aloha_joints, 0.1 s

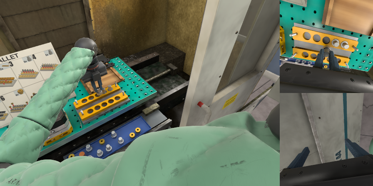R joints -28 53 -54 113 -69 -50 16, 240 -275 724, 81 8 -58, -57 -10 -81, 110. L joints 44 44 -51 101 60 -98 48, 756 280 1041, -1 -1 -100, 8 -100 1, 16. Torso joints 931. Base. Camera 135 370 1568, 64 -32 -70, -49 -87 -4
[0.762, 0.773, -0.890, 1.764, 1.048, -1.709, 0.841, 0.15, -0.494, 0.918, -0.948, 1.973, -1.199, -0.881, 0.284, 1.00, 0.931, 0.000, 0.000, 0.000]

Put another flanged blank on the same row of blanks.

[0.771, 0.757, -0.895, 1.706, 1.032, -1.687, 0.804, 0.00, -0.495, 0.918, -0.948, 1.973, -1.201, -0.881, 0.286, 1.00, 0.931, 0.000, 0.000, -0.001]
